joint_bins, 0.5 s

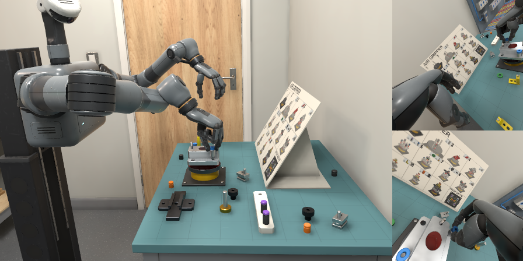R joints 82 62 -85 129 48 -81 103, 538 -72 122, 2 0 -100, 98 -18 2, 1, tips 17 35 123, 25 59 125, 6 45 64, -14 43 56. L joints 17 72 5 128 78 -82 17, 515 291 221, 0 0 -100, -91 43 0, 60, tips 17 -8 124, 27 -84 125, 6 -85 125, -16 -85 121. Torso joints 626. Base. Camera 595 -1046 467, -10 95 -28, 99 9 -6

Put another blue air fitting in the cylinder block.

126 127 126 128 122 129 130 1 128 128 128 128 128 128 128 128 128 128 128 128 128 128 128 128 128 128 128 157 128 128 128 128 128 128 128 128 128 128 128 128 128 128 128 128
